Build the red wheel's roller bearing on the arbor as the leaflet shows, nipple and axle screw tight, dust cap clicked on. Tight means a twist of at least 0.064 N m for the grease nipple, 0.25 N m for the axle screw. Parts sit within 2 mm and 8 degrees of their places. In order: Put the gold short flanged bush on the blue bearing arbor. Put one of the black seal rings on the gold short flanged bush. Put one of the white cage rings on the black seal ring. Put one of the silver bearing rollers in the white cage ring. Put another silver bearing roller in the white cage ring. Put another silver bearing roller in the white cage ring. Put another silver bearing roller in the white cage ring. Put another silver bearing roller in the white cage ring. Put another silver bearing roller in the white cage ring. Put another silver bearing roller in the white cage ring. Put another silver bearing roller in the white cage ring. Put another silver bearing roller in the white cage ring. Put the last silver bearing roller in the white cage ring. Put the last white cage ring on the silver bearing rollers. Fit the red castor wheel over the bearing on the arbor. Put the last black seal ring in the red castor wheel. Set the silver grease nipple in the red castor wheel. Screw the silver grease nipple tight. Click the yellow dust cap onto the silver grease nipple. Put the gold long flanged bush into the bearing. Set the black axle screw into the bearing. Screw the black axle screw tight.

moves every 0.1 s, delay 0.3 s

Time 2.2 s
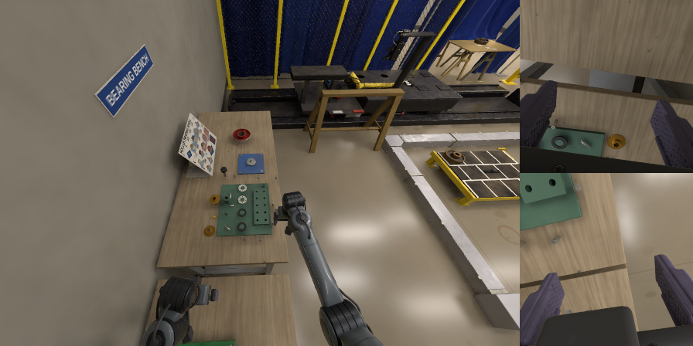C554 R530702320500600500600500500094e552648232 L448687248500600500400500500094e430648161 E500554

hold
L500500501
L502499504501501500500
L505497510503501499500
L508494516506502499500
L511491522508503498500
L514488528510503498500
L519484534512503498500
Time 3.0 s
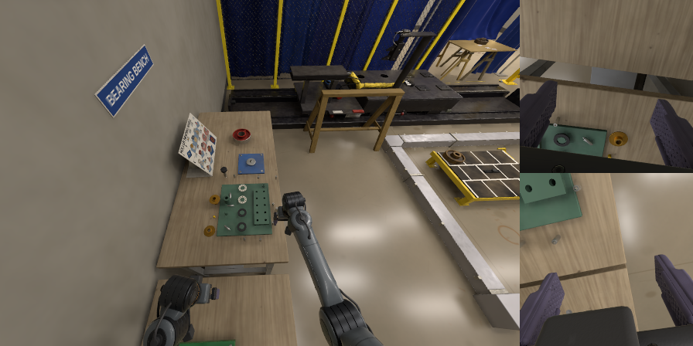C554 R530702320500600500600500500094e552648232 L450686253501600505400501502094e430649163 E500554

L522480538514505497500e496508525
L525476542516506496500e498507527
L528471544517506496500e498507530
L532464545519507496500e498506533
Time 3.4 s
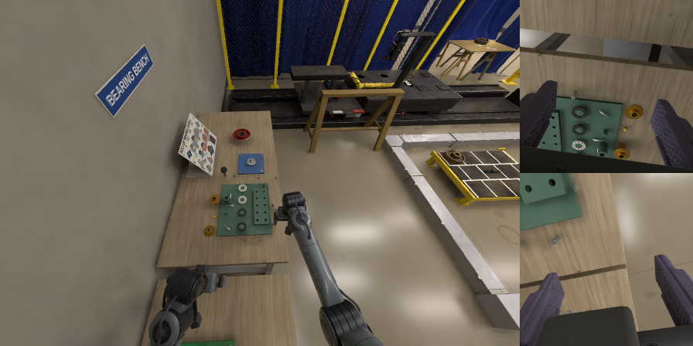C554 R530702320500600500600500500094e552648232 L457680265504598519400503507094e429652172 E500554

L536458545521508495500e498505536
L539453544522509494500e498503538
L542447542523511494500e498501541
L544442537523511495500e498499544
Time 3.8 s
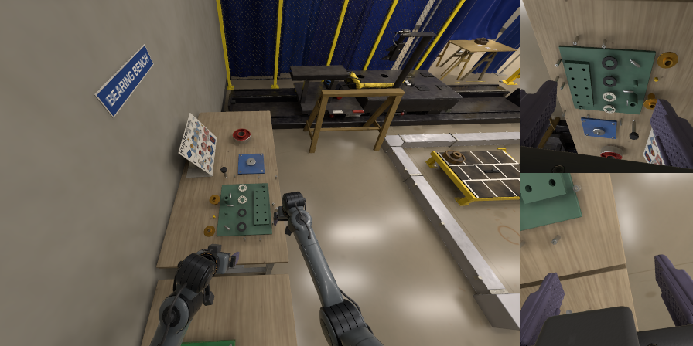C554 R530702320500600500600500500094e552648232 L472664287515587547402506520094e427655188 E500554

L546438531524512495500
L548435525525513494500
L551433517525514494500e497490546
L551433509525515495500e500488544
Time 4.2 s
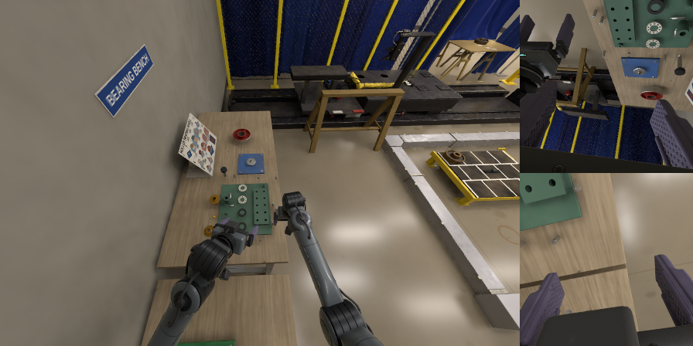C554 R530702320500600500600500500094e552648232 L491639303531564570407503538094e426654208 E500554

L551434500524516495500e498484545
L549437493524517496500e495479546
L548442485523518497500e495476544
L546448478522518498500e495473542
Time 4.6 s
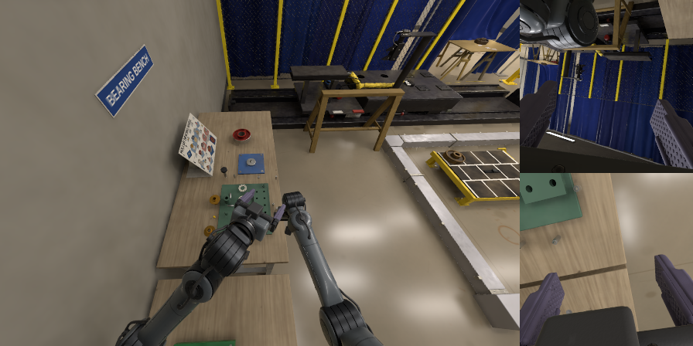C554 R531702319500600500600500500094e552648232 L514610308551533579418492556094e424648229 E500554

L543454473521518499500e494469541
L540461469520519500500e493466539
L537468466519519501500e493464536
L532476465518518502500e493463532
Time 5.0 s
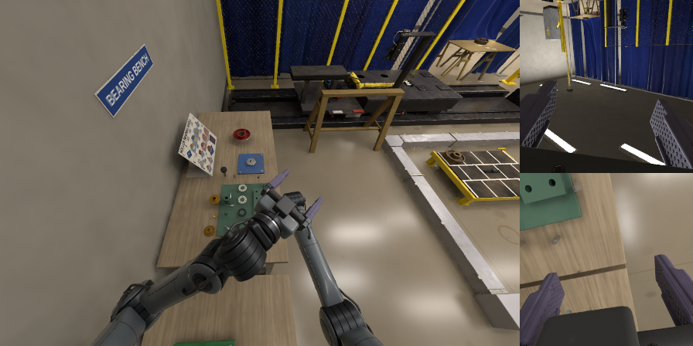C554 R530702320500600500600500500094e552648232 L534586299572506570434473570094e422636249 E500554

L528483465517517504500e493461530
L524489466515517505500e493460527
L520494468513516505500e493460523
L516499471512515506500e493461520
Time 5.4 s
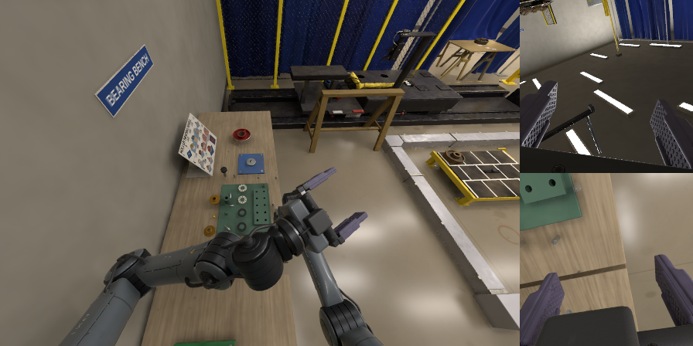C554 R530702320500600500600500500094e552648232 L547576286586493551453453574094e420620263 E500554

L512504474511514506500e493461517
L509507477510512507500e494464514
L506508481509511507500e494466511
L504509484508510507500e496469508
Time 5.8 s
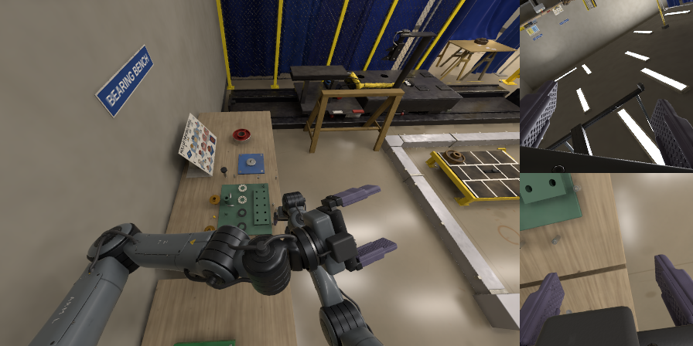C554 R530703320500600500600500500094e552648232 L555574272596493528474435572094e417603272 E500554

L502509487507508506500e497472506
L501509490505507506500e497474505
L499508493504506506500e495476504
L499507494504505505500e496479503
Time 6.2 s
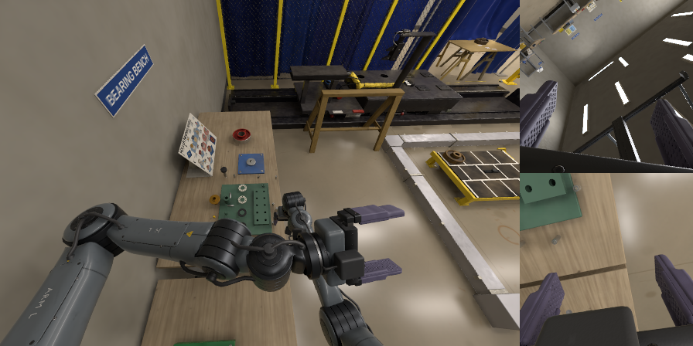C554 R530702320500600500600500500094e552648232 L558578264599501511494424564094e415589276 E500554

L499507495503504504500e497483502
L499505497502503503500e498488501
L499503498502502502500e497492501
L499502499
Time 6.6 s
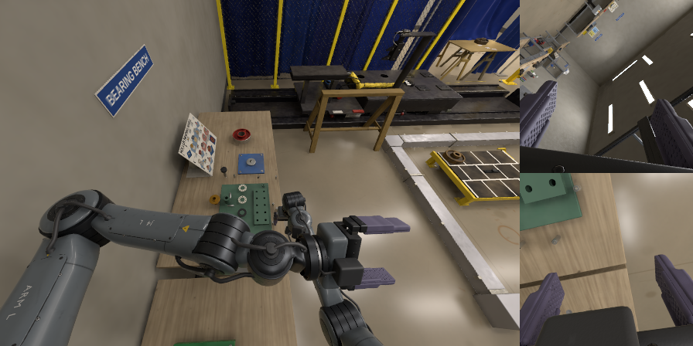C554 R530702320500600500600500500094e552648232 L557581261600508504504420560094e414580277 E500554

L500501499500501501500
hold
L500500500
hold
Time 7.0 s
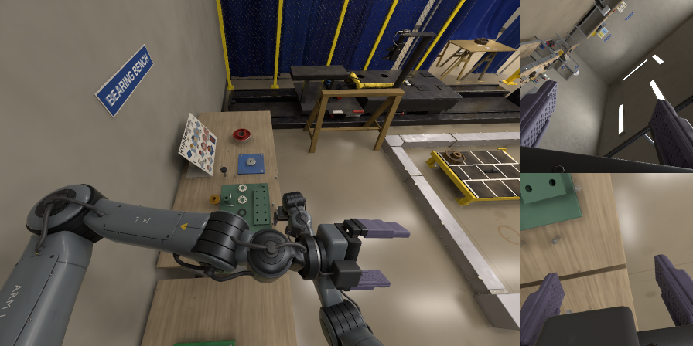C554 R530702320500600500600500500094e552648232 L557582260599510502507419558094e414578278 E500554

hold
L500505497501501501500
L498517488504506506500
L493536476508512514500
L484555466511518521500e501478502
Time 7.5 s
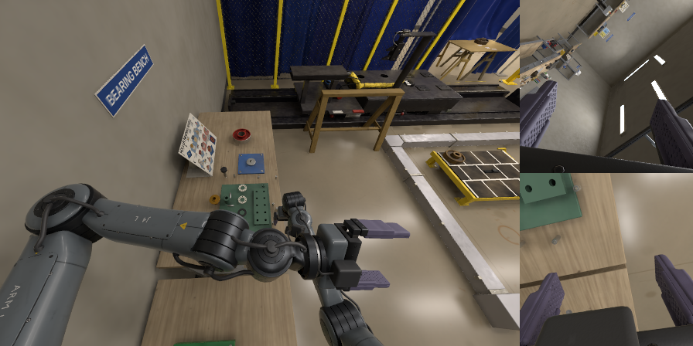C554 R530702320500600500600500500094e552648232 L557583260599511501509419558094e414578278 E500554

L469572461512523528500e503471502
L448583462511527534500e503467500
L424586468509529539500e504464498
L401579477506529543500e504461496
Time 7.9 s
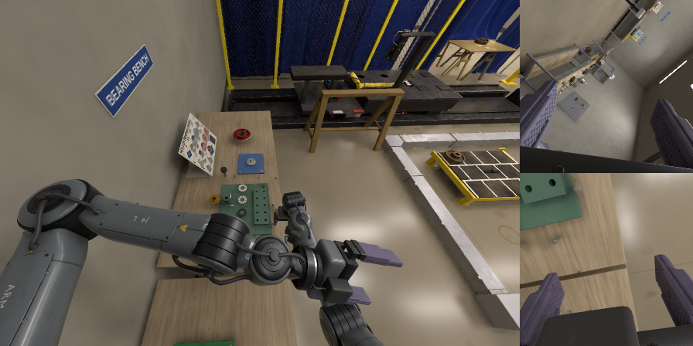C554 R530702320500600500600500500094e552647232 L549606246589542480546420538094e414570278 E500554

L385561487502526545500e505459494
L378538494499521546500e506459493
L381515498496515544500e506463492
L394496501494510540500e505468492
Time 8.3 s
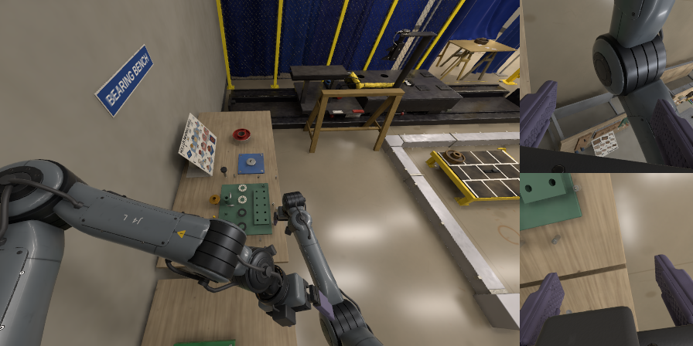C554 R530702320500600500600500500094e552648232 L515637236543581460589455505094e415554276 E500554

L413484500493506533500e507473491
L435480499494502526500
L458483499496500518500
L480490499498500510500
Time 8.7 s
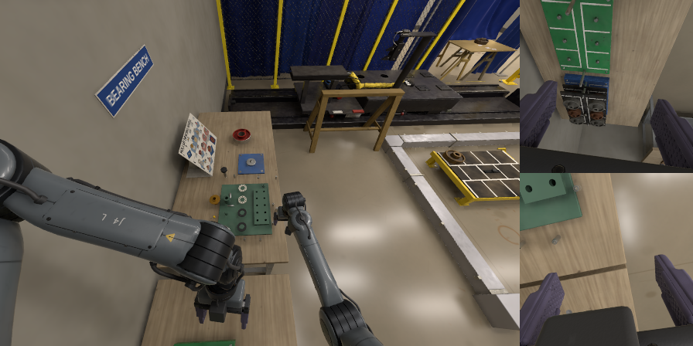C554 R530702320500600500600500500094e552648232 L462641235477583450597519486094e415540272 E500554

L494497499
L499500500
hold
hold
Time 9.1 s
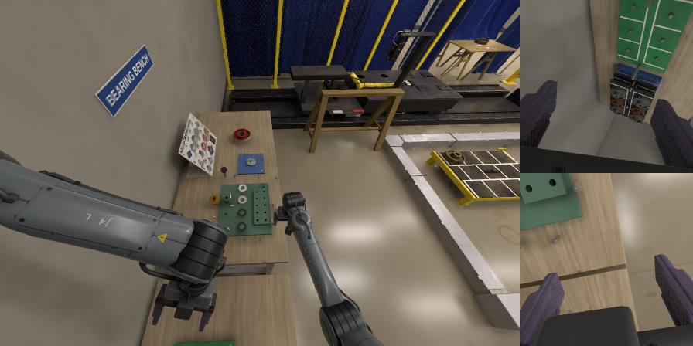C554 R530702320500600500600500500094e552648232 L451636235463576447593535485094e416536271 E500554

R500499501501499500500
R501492510504495498500
R503477525510487495500
R502457542518477491500
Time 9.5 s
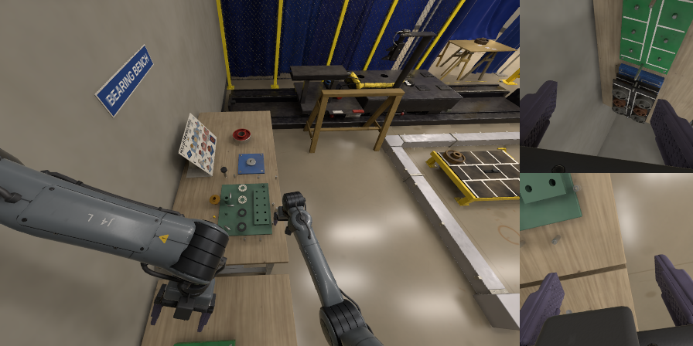C554 R530702320500600501600500501094e552648231 L451636235463576447593535485094e416536271 E500554

R498441552524466487500
R490428553528457482500
R480422545529451477500
R471426529526448473500e541476527
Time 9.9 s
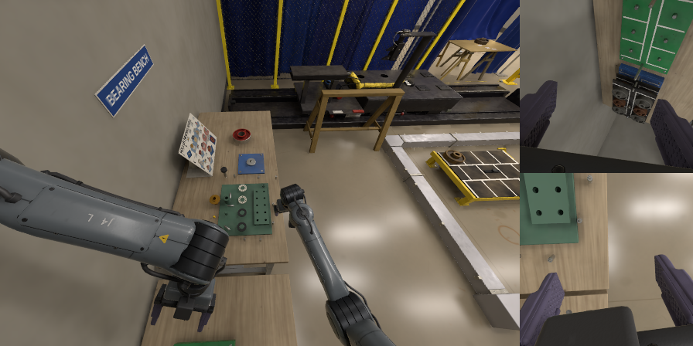C554 R530680339510594533589477539094e560645238 L451636235463576447593535485094e416536271 E500554

R467438512523447469500
R469455496519449468500
R474474483513455469500e537474516
R482488478508462472500e531475513
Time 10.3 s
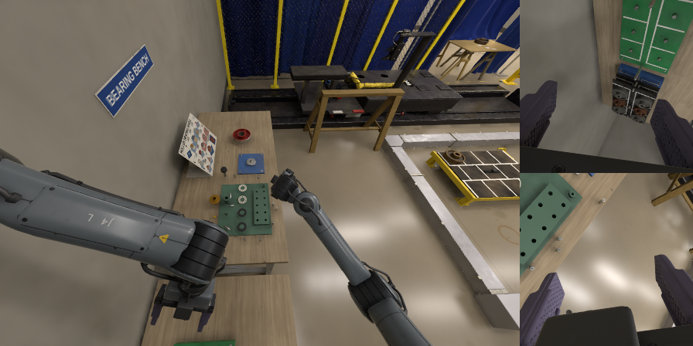C554 R519653350505572569532434568094e578635250 L451636235463576447593535485094e416536271 E500554

R490498479505471478500e525480507
R496503484502480485500e517487503
R499503491501489492500
hold
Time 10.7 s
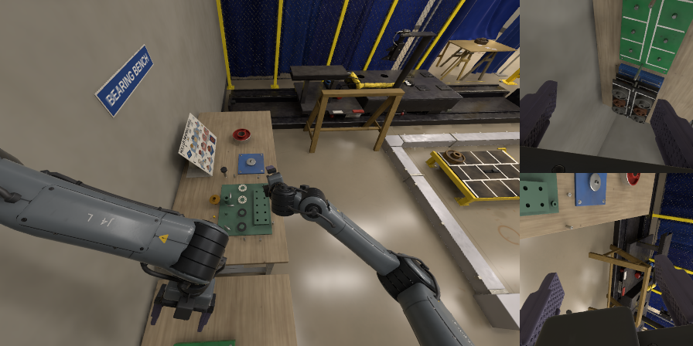C554 R511646341489562577459426553094e592624256 L451636235463576447593535485094e416536271 E500554

hold
R500500500
hold
R499500500500500499500
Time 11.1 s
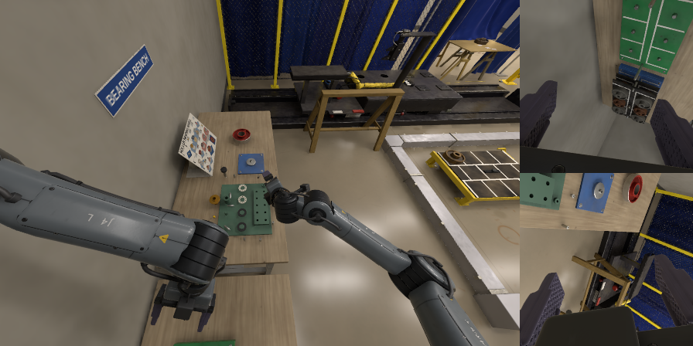C554 R511646339487562577452428550094e594622256 L451636235463576447593535485094e416536271 E500554

R497500497500497497500
R492501491501490493500
R488504483502482488500e509485507
R487508474502475482500e513478510
R491515465501469477500e515475509
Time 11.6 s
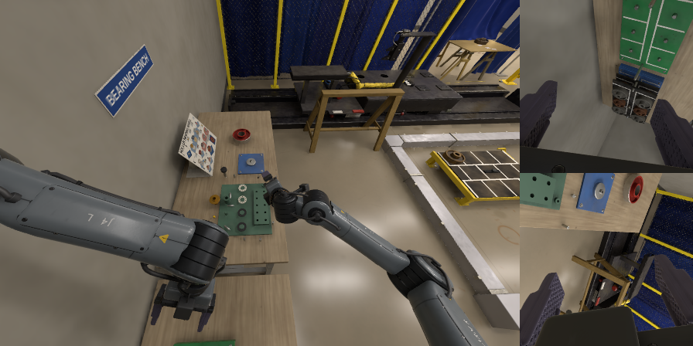C554 R509647337485563576445430546094e594621256 L451636235463576447593535485094e416536271 E500554

R498523457499465474500e517472508
R510530450497464471500e519469507
R524535446495464469500e520469505
R537536445493465470500e520468501
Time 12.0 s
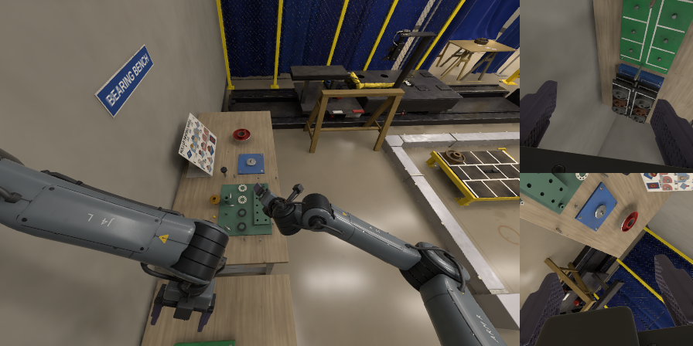C554 R505653323474569568412454512094e601610260 L451636235463576447593535485094e416536271 E500554

R546534446491468471500e519468501
R551529449489472474500e516470499
R550522455489477478500e514477496
R543515464490483483500e512482496
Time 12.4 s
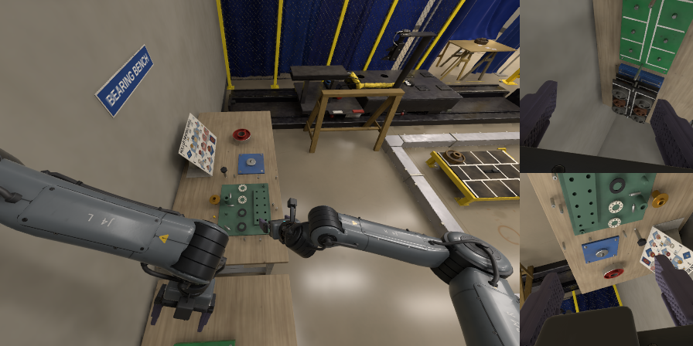C554 R517666302476583550405491470094e610596261 L451636235463576447593535485094e416536271 E500554

R531510474492489488500e506486499
R517505486495494493500
R506502495
hold
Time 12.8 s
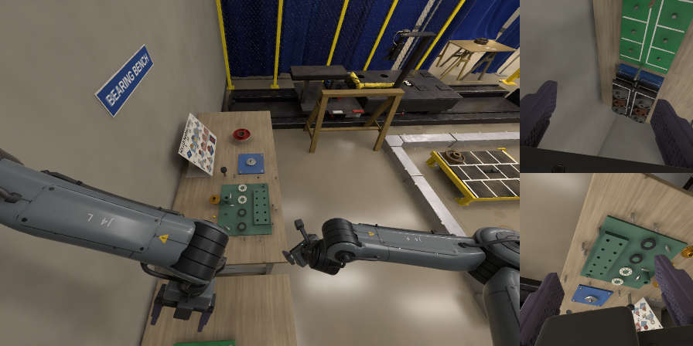C554 R537675284490594532420511441094e615588259 L451636235463576447593535485094e416536271 E500554

R500500500
hold
hold
B501499504
B504497511
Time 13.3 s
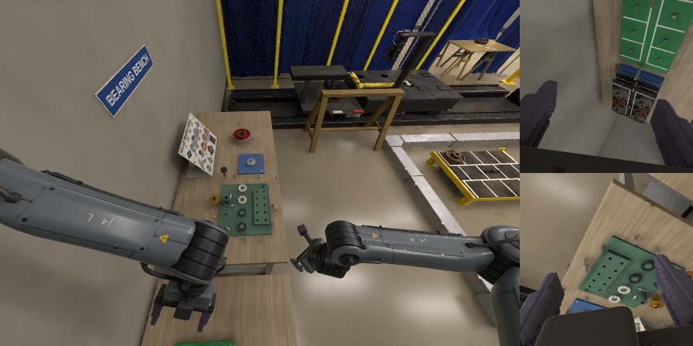C554 R540676281493596529422513438094e616587259 L451636235463576447593535485094e416536271 E500554

B507495518
B509493525
B512491532
B514489539
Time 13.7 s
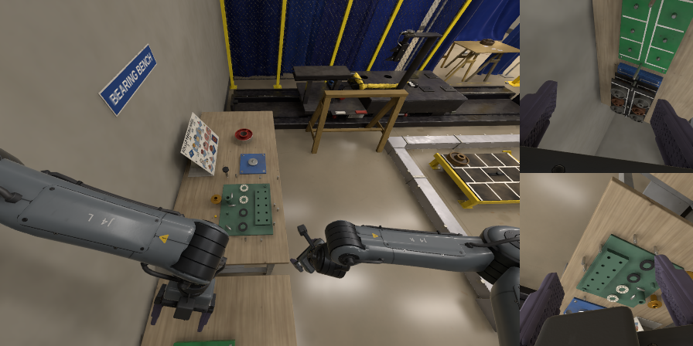C554 R539676283493596529423513437094e615587262 L451636235464576446593535487094e415536271 E500554

B516488545
B518487551
B521485556
B523484561
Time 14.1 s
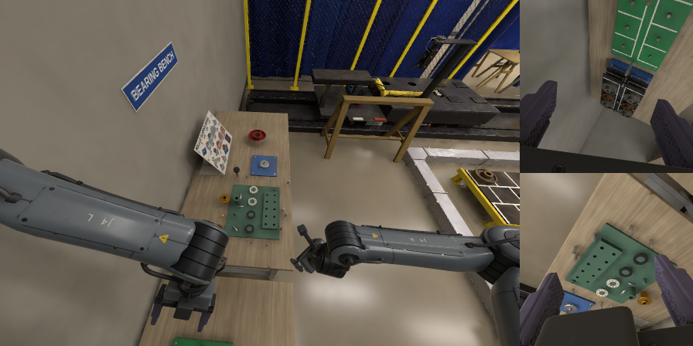C554 R537676291491596528426513434094e615588270 L451636239466576445593535491094e415537274 E500554

B525483566
B526482570
B527481574
B528480577
